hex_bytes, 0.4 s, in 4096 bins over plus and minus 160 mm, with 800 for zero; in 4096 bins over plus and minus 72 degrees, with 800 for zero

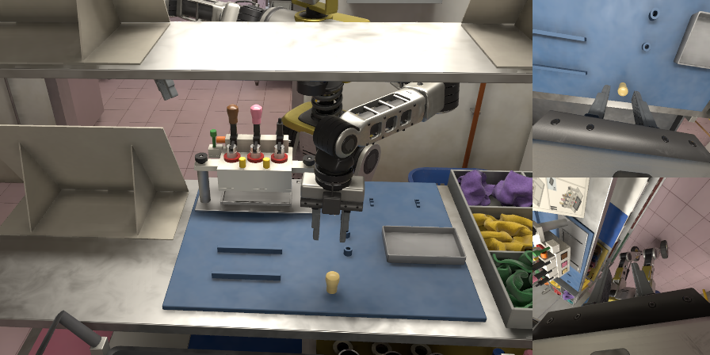R -275 581 1336, 36 88 -30, -57 46 68, 36. L 111 629 778, 0 100 0, 99 0 -15, 39. Base. Camera 1637, -1 54 84, 100 2 0

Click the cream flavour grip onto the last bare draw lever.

800800800800800800AC86BB893A1380380A80FA57800800800
